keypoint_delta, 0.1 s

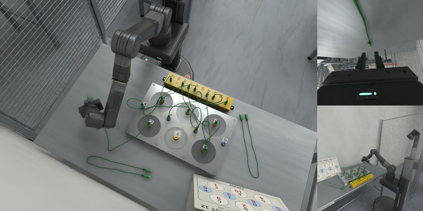R -373 1131 487, -35 64 68, -89 -1 -46, 25. Base. Camera 1195, 0 93 38, 100 0 0

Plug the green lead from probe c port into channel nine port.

R499506500501501501501501501 B500500500
